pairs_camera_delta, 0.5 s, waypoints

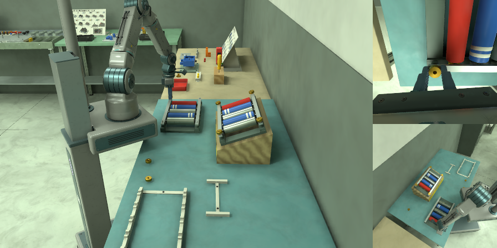R -92 -161 1893, 3 89 46, 1 46 -89, 25. Base. Camera 1637, -3 -89 -46

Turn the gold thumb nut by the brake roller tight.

position x=-1 y=+2 z=+0 rotation rx=+1.7 ry=+59.4 rz=+30.5 grip=-25 | base forward=+0 left=+0 turn_left=+0.0
